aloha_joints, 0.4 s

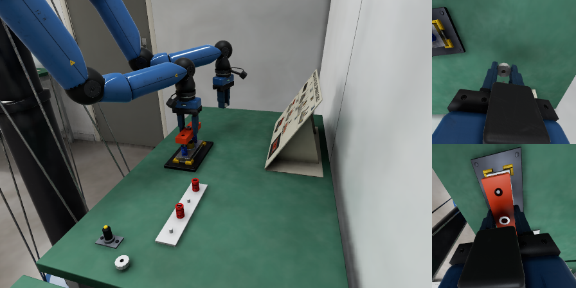R joints -48 16 79 0 -95 -29, 383 125 106, 0 0 -100, 98 -22 0, 42. L joints 17 14 86 0 -100 133, 503 348 131, 0 0 -100, 50 87 0, 29. Torso joints 815. Base. Camera 556 -762 512, -7 88 -46, 100 7 -3
[0.302, 0.245, 1.499, -0.002, -1.744, 2.321, 0.31, -0.843, 0.279, 1.372, 0.002, -1.651, -0.504, 0.44, 0.815, 0.000, 0.000, 0.000]

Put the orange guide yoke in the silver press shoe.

[0.302, 0.245, 1.499, -0.002, -1.743, 2.321, 0.00, -0.843, 0.282, 1.336, 0.002, -1.619, -0.504, 0.34, 0.815, 0.000, 0.000, 0.000]
